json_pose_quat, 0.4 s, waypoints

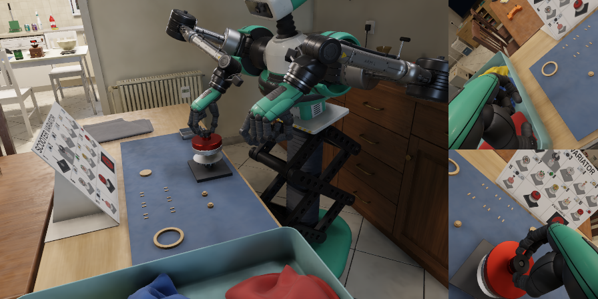R 426 6 156, -1 1 -100, 98 -20 -1, 26, tips 12 26 124, 24 67 125, 6 68 125, -10 43 56, -22 42 51. L 489 399 260, 0 0 -100, -94 34 0, 20, tips 17 -22 106, 17 -71 108, 6 -44 74, -10 -40 66, -21 -39 59. Base. Camera 913 922 572, -47 -78 -43, -84 54 -6
{"right": {"position": [0.426, 0.006, 0.156], "rotation": [0.006, -0.775, -0.632, 0.001], "gripper": 0.026, "thumb": [0.012, 0.026, 0.124], "index": [0.024, 0.067, 0.125], "middle": [0.006, 0.068, 0.125], "ring": [-0.010, 0.043, 0.056], "little": [-0.022, 0.042, 0.051]}, "left": {"position": [0.489, 0.399, 0.260], "rotation": [0.000, 0.574, -0.819, -0.001], "gripper": 0.020, "thumb": [0.017, -0.022, 0.106], "index": [0.017, -0.071, 0.108], "middle": [0.006, -0.044, 0.074], "ring": [-0.010, -0.040, 0.066], "little": [-0.021, -0.039, 0.059]}, "base": [0.000, 0.000, 0.000]}

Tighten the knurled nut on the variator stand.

{"right": {"position": [0.426, 0.007, 0.163], "rotation": [0.006, -0.776, -0.630, 0.001], "gripper": 0.045, "thumb": [0.015, 0.016, 0.124], "index": [0.024, 0.077, 0.125], "middle": [0.006, 0.079, 0.125], "ring": [-0.010, 0.042, 0.059], "little": [-0.021, 0.040, 0.054]}, "left": {"middle": [0.006, -0.043, 0.073]}}
